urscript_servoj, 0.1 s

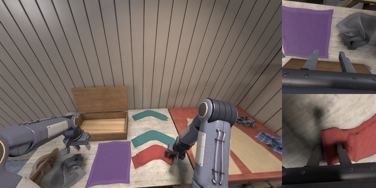R joints 3 42 -20 124 11 8 0, 359 -257 18, 6 12 -99, 47 87 13, 38. L joints -39 14 -56 115 -10 51 -11, 367 309 221, 0 0 -100, 1 100 0, 50. Torso joints 563. Base. Camera 61 -7 795, 83 -6 -56, -8 -100 0
servoj([0.0523, 0.7310, -0.3451, 2.1670, 0.1934, 0.1483, -0.0053]) # right
rq_move(166) # right
servoj([-0.6753, 0.2504, -0.9803, 2.0107, -0.1663, 0.8947, -0.1892]) # left
rq_move(138) # left
set_torso([0.563])
set_base([0.000, 0.000, 0.0000])

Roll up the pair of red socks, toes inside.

servoj([0.0310, 0.7371, -0.3498, 2.1641, 0.2000, 0.1508, 0.0075]) # right
rq_move(201) # right
set_base([0.000, 0.000, -0.0003])
